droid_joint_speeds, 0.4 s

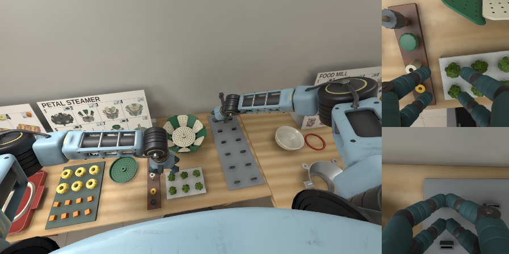R joints 80 39 -120 83 -124 38 -24, 570 -228 67, 42 2 -91, 4 -100 0, 0, tips 18 -5 131, 19 6 132, -19 6 131, -19 -5 131. L joints 67 31 -101 118 -118 81 -7, 318 61 117, -1 2 -100, -13 -99 -2, 34, tips 19 25 131, 19 -25 131, -19 -25 131, -19 25 131. Torso joints 840. Base. Head -9 57. Camera 123 -11 706, 53 -8 -84, -15 -99 0

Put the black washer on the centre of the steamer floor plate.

[0.00, 0.00, 0.00, 0.00, 0.00, 0.00, 0.00, 1.00, 0.000, 0.000, 0.000, 0.000, 0.000, 0.000, 0.000, 0.000, 0.000, 0.000, 0.000, 0.000, -0.19, 0.39, -0.29, 0.46, -0.50, -0.12, 0.20, 0.69, 0.000, 0.000, 0.000, 0.000, 0.000, 0.000, 0.000, 0.000, 0.000, 0.000, 0.000, 0.000, 0.000, 0.000, 0.000, 0.000, 0.00, 0.00]
